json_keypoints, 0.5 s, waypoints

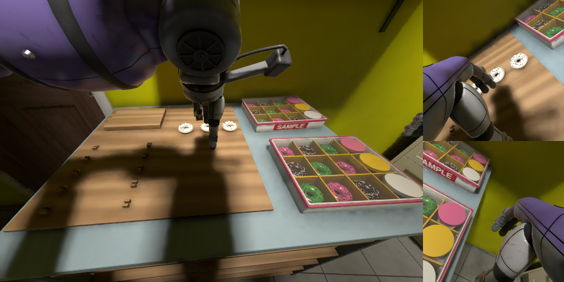R 425 -515 106, 0 0 -100, 99 -13 0, 74, tips 15 2 125, 21 91 126, 4 91 125, -13 92 122. L 491 -23 121, 0 -1 -100, -100 -1 0, 80, tips 15 1 124, 24 -94 125, 7 -94 125, -10 -40 66. Base. Camera 223 -6 316, 76 -5 -65, -7 -100 0
{"right": {"points": [425.1, -514.9, 226.3, 378.7, -508.7, 106.3, 471.9, -520.6, 106.4], "thumb": [15.0, 2.4, 124.5], "index": [21.0, 91.3, 125.5], "middle": [4.1, 91.4, 125.0], "ring": [-12.8, 91.9, 121.8]}, "left": {"points": [491.8, -22.5, 241.0, 441.2, -23.8, 121.2, 541.6, -22.5, 120.9], "thumb": [14.9, 1.2, 124.3], "index": [24.2, -94.1, 125.5], "middle": [6.6, -94.3, 124.9], "ring": [-9.8, -40.4, 65.8]}, "base": [0.0, 0.0, 0.000]}

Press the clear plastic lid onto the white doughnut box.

{"right": {"points": [418.5, -528.2, 244.6, 368.1, -519.7, 124.9, 467.5, -535.8, 124.3], "thumb": [15.0, -0.9, 124.5], "index": [21.0, 94.1, 125.5], "middle": [4.1, 94.1, 125.0], "ring": [-12.8, 94.7, 121.8]}, "left": {"points": [499.8, 50.8, 248.3, 448.1, 49.8, 128.3, 551.5, 50.5, 128.3], "thumb": [14.8, 2.6, 124.3], "index": [23.2, -95.8, 125.5], "middle": [6.6, -96.0, 124.9], "ring": [-9.8, -40.4, 65.0]}}
